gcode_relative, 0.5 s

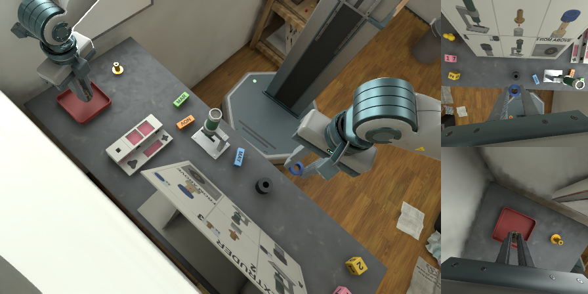R 742 -434 835, -1 0 -100, -98 -19 1, 15. L 613 120 1004, 0 0 -100, 10 -99 0, 30. Camera 919 11 1543, -39 -8 -92, -59 78 18

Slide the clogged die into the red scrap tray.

T1 G91 G1 X0.1 Y-0.6 Z-18.7 A0.1 B-0.4 C-2.0 S8.9
T2 G91 G1 X0.0 Y0.0 Z0.0 A0.0 B0.0 C0.0 S24.9
